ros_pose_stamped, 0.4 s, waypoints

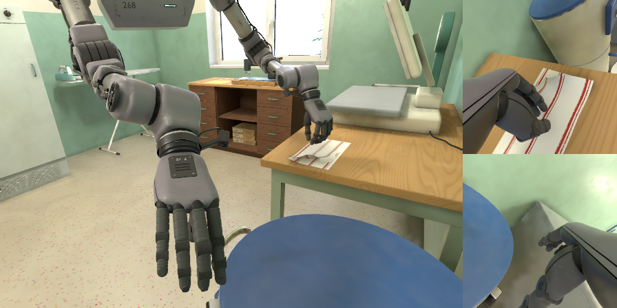R 733 -116 873, 22 -13 -97, 97 -11 23, 96, tips 15 -12 123, 26 105 124, 5 106 125, -16 106 122, -40 102 103. L 333 442 813, -15 0 -99, -99 5 15, 12, tips 15 -33 124, 22 -61 126, 5 -61 125, -12 -61 122, -31 -62 109. Base. Camera 1012 -196 1136, -83 40 -38, 44 90 -4
right_pose: {position: {x: 0.7326, y: -0.1160, z: 0.8733}, orientation: {x: 0.744, y: 0.656, z: 0.038, w: 0.122}}
right_gripper: {position: 0.0960}
right_thumb: {thumb_x: 0.0150, thumb_y: -0.0120, thumb_z: 0.1231}
right_index: {index_x: 0.0259, index_y: 0.1054, index_z: 0.1244}
right_middle: {middle_x: 0.0050, middle_y: 0.1063, middle_z: 0.1253}
right_ring: {ring_x: -0.0161, ring_y: 0.1062, ring_z: 0.1217}
right_little: {little_x: -0.0397, little_y: 0.1020, little_z: 0.1032}
left_pose: {position: {x: 0.3330, y: 0.4424, z: 0.8134}, orientation: {x: 0.689, y: -0.721, z: -0.053, w: 0.055}}
left_gripper: {position: 0.0124}
left_thumb: {thumb_x: 0.0152, thumb_y: -0.0333, thumb_z: 0.1243}
left_index: {index_x: 0.0217, index_y: -0.0608, index_z: 0.1256}
left_middle: {middle_x: 0.0050, middle_y: -0.0605, middle_z: 0.1252}
left_ring: {ring_x: -0.0120, ring_y: -0.0608, ring_z: 0.1219}
left_little: {little_x: -0.0311, little_y: -0.0617, little_z: 0.1093}
base: {forward: 0.0000, left: 0.0000, turn_left: 0.000}

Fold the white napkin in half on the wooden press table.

right_pose: {position: {x: 0.7323, y: -0.1153, z: 0.8730}, orientation: {x: 0.744, y: 0.656, z: 0.038, w: 0.122}}
left_pose: {position: {x: 0.3384, y: 0.4355, z: 0.8118}, orientation: {x: 0.688, y: -0.723, z: -0.051, w: 0.049}}
left_gripper: {position: 0.0127}
left_thumb: {thumb_x: 0.0152, thumb_y: -0.0327, thumb_z: 0.1239}
left_index: {index_x: 0.0216, index_y: -0.0606, index_z: 0.1252}
left_middle: {middle_x: 0.0050, middle_y: -0.0608, middle_z: 0.1250}
left_ring: {ring_x: -0.0124, ring_y: -0.0607, ring_z: 0.1211}
left_little: {little_x: -0.0312, little_y: -0.0622, little_z: 0.1093}
base: {forward: 0.0001, left: 0.0000, turn_left: 0.000}
